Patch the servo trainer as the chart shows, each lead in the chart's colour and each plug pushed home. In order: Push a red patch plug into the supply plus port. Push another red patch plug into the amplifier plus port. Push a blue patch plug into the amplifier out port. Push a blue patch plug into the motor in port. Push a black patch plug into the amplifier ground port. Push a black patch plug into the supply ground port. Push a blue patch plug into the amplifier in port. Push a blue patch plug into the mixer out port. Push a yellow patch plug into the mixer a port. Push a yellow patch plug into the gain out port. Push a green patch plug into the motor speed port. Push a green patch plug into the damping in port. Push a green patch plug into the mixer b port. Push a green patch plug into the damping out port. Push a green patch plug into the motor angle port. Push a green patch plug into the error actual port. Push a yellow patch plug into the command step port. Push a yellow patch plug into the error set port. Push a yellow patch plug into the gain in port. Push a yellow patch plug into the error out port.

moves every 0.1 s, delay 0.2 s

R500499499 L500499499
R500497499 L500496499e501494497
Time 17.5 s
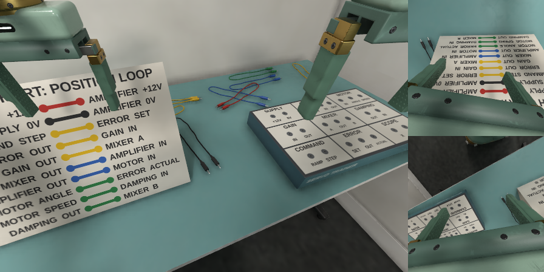C545 R543535296501600496401500487110e611507283 L451543308503600498401503488110e393501266 E493545

R500490498501500500500e501488494 L500489498e503483492
R500481497e501478489 L501480497501500500500e505473488
R501473496e500472487 L501473497e507468487
R500471497e499471488 L500472498e507468488
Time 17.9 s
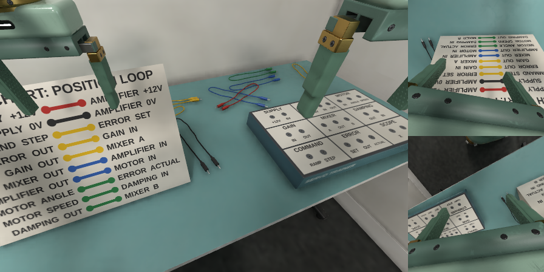C545 R543535297501600497401500487110e611505282 L451542309503600499401503488110e394498265 E493545

R500475500e499473489 L500474500e507471490
R500479500e499476491 L500479500e506475492
R500481500e499478492 L500481500e505478493
R500481501e499479493 L500481500e504479494
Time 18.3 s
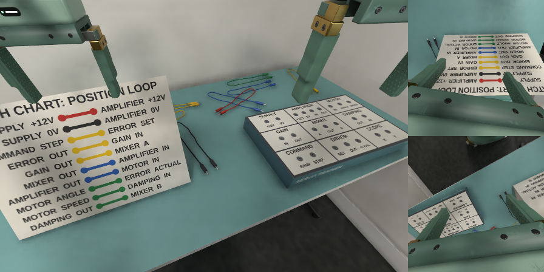C545 R542533303501600497401500487110e609504283 L450541315503600499401503488110e397497267 E493545

R500481501e499478493 L500482500e505479495
R500485501500500500500e500479493 L500485501e504480496
R500493501e500486496 L499493501500500500500e503487498
L499499501
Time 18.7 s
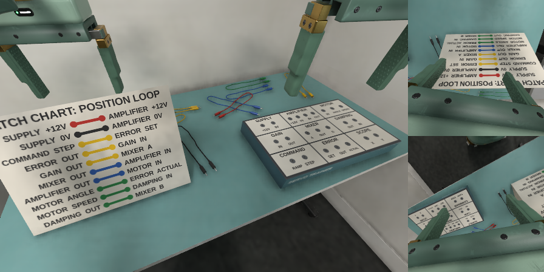C545 R542535307501600496401500487110e609503285 L450542319503600499401503488110e398496269 E493545

hold
L500499500500500500500
R500498499500500500500
hold
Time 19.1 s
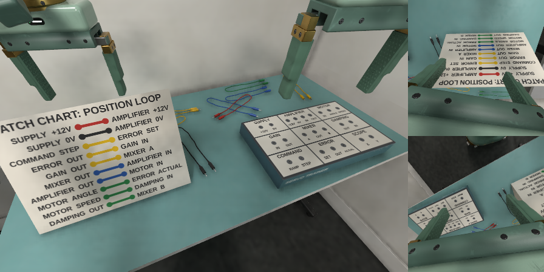C545 R542537308501600496401500487110e609504285 L449544321503600498401503488110e398496270 E493545

B501499500
B503496499
B505491499
B508487499
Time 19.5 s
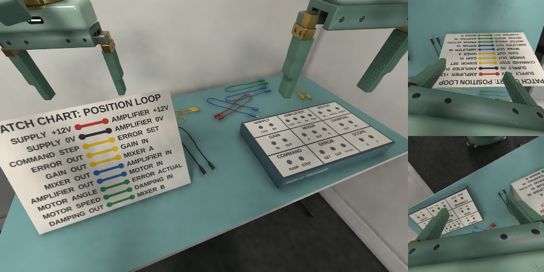C545 R542536309501600496401500487110e609504285 L449544321503600498401503488110e399496270 E493545

B510483498
B512480497
B515476497
B517472497
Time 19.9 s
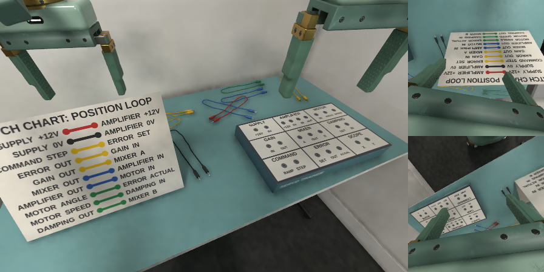C545 R542536309501600496401500487110e609504285 L449544321503600498401503488110e398496270 E493545

B519469496
B521467496
B522464496
B523463495
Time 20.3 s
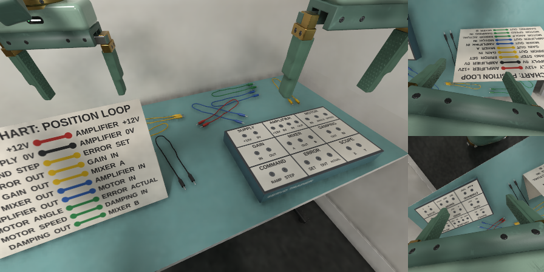C545 R542536309501600496401500487110e608504285 L449544321503600498401503488110e398496270 E493545

B524461495
B525460495
B525460495
B525459495
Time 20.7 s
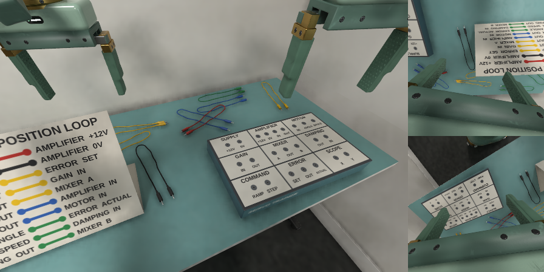C545 R542536309501600496401500487110e608504285 L449544321503600498401503488110e398496270 E493545

B525459495
B525460495
B523462495
B522463495
